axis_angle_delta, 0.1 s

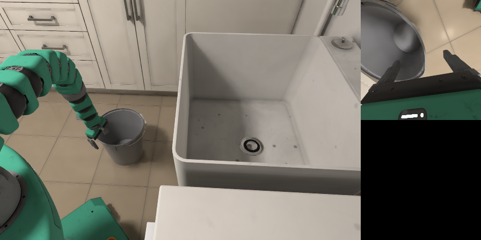R 430 393 302, 11 5 -99, -89 -43 -12, 110. Camera 222 -470 1317, 44 50 -75, 75 -66 -1

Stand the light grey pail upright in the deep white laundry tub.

position: 0.2 -1.6 0.0; rotation: 0.00 0.01 1.00 5.0
